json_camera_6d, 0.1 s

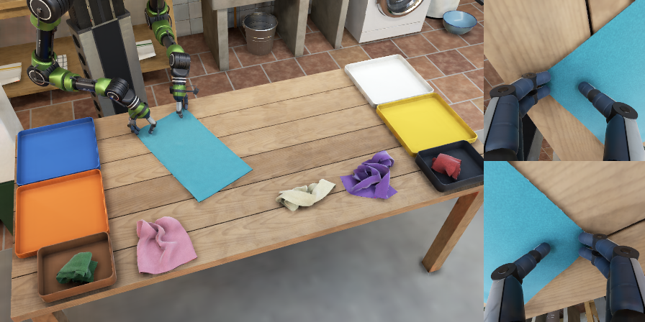R -430 -133 1973, 1 67 74, -99 -7 7, 39, tips 0 -29 145, 12 28 147, -12 28 147. L -272 -230 2058, 1 67 74, -10 74 -67, 39, tips 0 29 145, 12 -27 146, -12 -27 146. Base. Camera 1393, 0 -67 -74
{"right": {"position": [-0.430, -0.133, 1.973], "rotation": [-0.103, 0.739, -0.665, -0.995, -0.071, 0.075], "gripper": 0.039, "thumb": [0.000, -0.029, 0.145], "index": [0.012, 0.028, 0.147], "middle": [-0.012, 0.028, 0.147]}, "left": {"position": [-0.272, -0.230, 2.058], "rotation": [0.995, 0.068, -0.072, -0.099, 0.737, -0.668], "gripper": 0.039, "thumb": [0.000, 0.029, 0.145], "index": [0.012, -0.027, 0.146], "middle": [-0.012, -0.027, 0.146]}, "base": [0.000, 0.000, 0.000]}

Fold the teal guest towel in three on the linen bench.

{"right": {"position": [-0.430, -0.130, 1.976], "rotation": [-0.103, 0.739, -0.665, -0.995, -0.070, 0.076], "gripper": 0.039, "thumb": [0.000, -0.029, 0.145], "index": [0.012, 0.028, 0.147], "middle": [-0.012, 0.028, 0.147]}, "left": {"position": [-0.272, -0.228, 2.061], "rotation": [0.995, 0.068, -0.072, -0.098, 0.737, -0.669], "gripper": 0.039, "thumb": [0.000, 0.029, 0.146], "index": [0.012, -0.028, 0.146], "middle": [-0.012, -0.028, 0.147]}, "base": [0.000, 0.000, 0.000]}
